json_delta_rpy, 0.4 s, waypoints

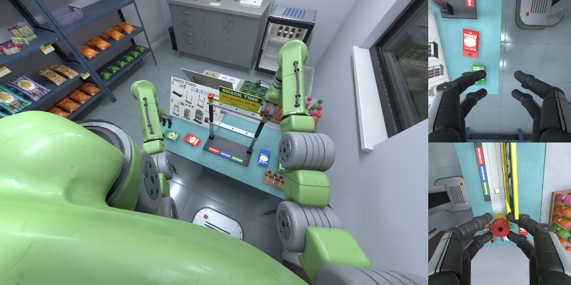R 616 -13 416, -1 0 -100, 99 -10 -1, 23, tips 18 -19 147, 18 20 146, -18 19 147, -18 -20 146. L 404 464 288, 0 0 -100, -100 0 0, 45, tips 18 31 146, 18 -30 146, -18 -30 146, -18 30 146. Base. Camera 96 29 915, 47 20 -86, 40 -92 0

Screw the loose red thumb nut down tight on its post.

{"right": {"position": {"x": 0.5, "y": -0.4, "z": 1.0}, "rotation": {"roll": -0.1, "pitch": -0.1, "yaw": 18.0}, "thumb": {"thumb_x": 0.1, "thumb_y": 0.0, "thumb_z": 0.3}, "index": {"index_x": 0.0, "index_y": -0.3, "index_z": -0.1}, "middle": {"middle_x": 0.0, "middle_y": -0.1, "middle_z": -0.1}, "ring": {"ring_x": 0.0, "ring_y": 0.0, "ring_z": -0.1}}, "left": {"position": {"x": 0.2, "y": 0.0, "z": 0.0}, "rotation": {"roll": 0.0, "pitch": 0.1, "yaw": 0.0}, "thumb": {"thumb_x": 0.0, "thumb_y": -0.2, "thumb_z": 0.0}, "index": {"index_x": 0.0, "index_y": 0.3, "index_z": -0.1}, "middle": {"middle_x": 0.0, "middle_y": -0.1, "middle_z": -0.1}, "ring": {"ring_x": 0.0, "ring_y": -0.6, "ring_z": -0.3}}, "base": {"forward": 0.1, "left": 0.0, "turn_left": 0.0}}
